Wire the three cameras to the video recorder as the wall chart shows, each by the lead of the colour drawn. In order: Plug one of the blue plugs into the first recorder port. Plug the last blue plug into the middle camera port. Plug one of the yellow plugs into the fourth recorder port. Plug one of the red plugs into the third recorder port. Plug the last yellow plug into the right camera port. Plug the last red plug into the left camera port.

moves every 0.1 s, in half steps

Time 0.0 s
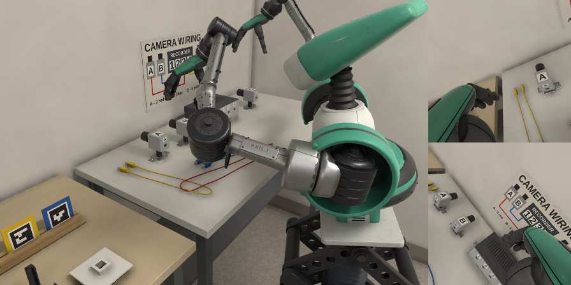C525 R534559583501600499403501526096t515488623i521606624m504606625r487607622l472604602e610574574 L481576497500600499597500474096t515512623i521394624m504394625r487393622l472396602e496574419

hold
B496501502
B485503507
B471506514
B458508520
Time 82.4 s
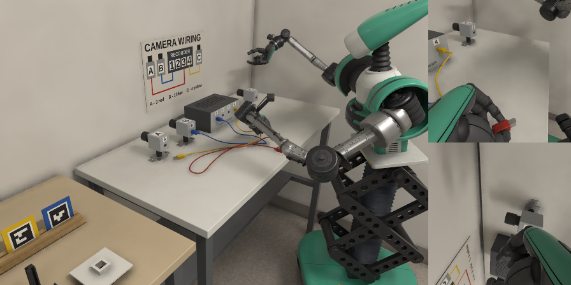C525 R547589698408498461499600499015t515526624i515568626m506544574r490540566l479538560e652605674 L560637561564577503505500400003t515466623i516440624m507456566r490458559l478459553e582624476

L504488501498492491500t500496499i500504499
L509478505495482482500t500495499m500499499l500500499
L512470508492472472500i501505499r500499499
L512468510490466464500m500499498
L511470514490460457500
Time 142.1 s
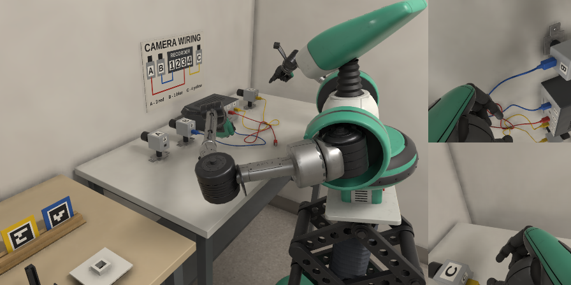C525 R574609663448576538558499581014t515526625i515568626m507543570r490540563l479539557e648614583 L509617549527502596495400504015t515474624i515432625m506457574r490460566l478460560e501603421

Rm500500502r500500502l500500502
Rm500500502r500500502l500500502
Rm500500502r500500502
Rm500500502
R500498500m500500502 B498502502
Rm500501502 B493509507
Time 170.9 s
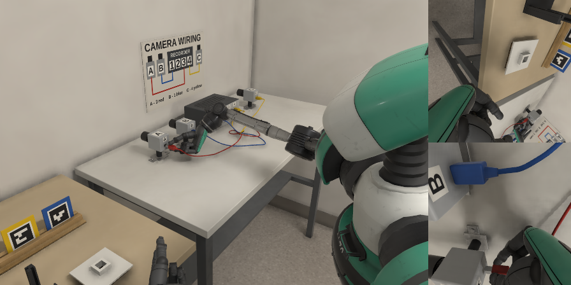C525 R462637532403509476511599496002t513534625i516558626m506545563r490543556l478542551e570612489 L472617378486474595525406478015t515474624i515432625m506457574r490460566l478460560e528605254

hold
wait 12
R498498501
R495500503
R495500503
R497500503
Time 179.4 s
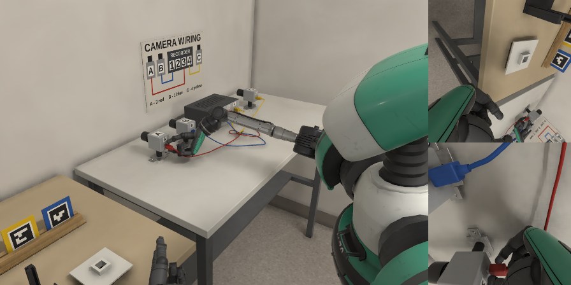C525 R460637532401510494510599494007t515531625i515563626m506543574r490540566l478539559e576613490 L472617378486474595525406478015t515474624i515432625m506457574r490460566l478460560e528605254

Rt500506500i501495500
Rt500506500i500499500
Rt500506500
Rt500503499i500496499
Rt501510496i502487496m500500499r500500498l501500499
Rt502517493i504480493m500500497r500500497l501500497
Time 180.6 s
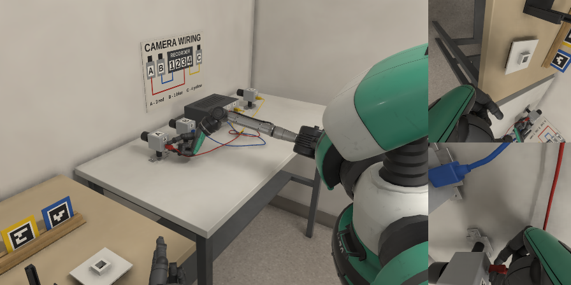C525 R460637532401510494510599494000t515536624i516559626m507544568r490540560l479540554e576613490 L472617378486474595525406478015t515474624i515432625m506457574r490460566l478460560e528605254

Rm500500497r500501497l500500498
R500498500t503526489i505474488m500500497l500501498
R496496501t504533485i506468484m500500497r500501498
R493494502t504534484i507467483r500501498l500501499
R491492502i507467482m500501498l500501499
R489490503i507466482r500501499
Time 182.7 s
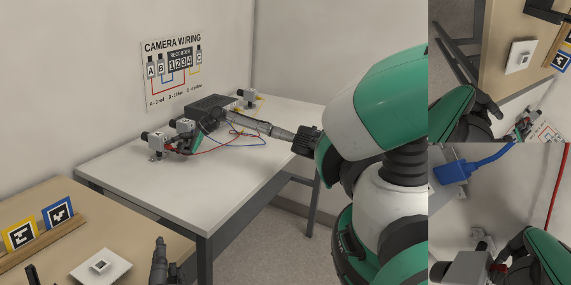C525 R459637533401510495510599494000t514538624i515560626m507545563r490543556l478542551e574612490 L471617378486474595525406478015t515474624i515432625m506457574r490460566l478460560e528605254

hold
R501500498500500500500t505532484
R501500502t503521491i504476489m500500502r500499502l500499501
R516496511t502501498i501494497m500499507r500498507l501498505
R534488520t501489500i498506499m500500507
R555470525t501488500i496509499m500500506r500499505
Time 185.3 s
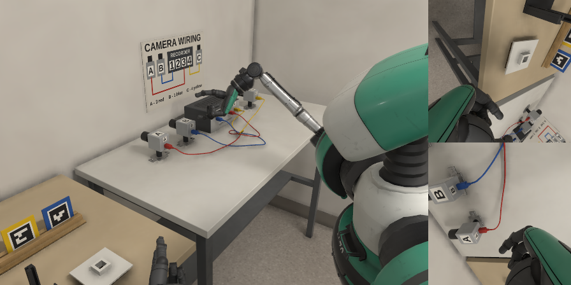C525 R487597528401510495510599494041t515508624i515585625m506543574r490540566l479539559e590611490 L472617378486474595525406478015t515474624i515432625m506457574r490460566l478460560e528605254

done
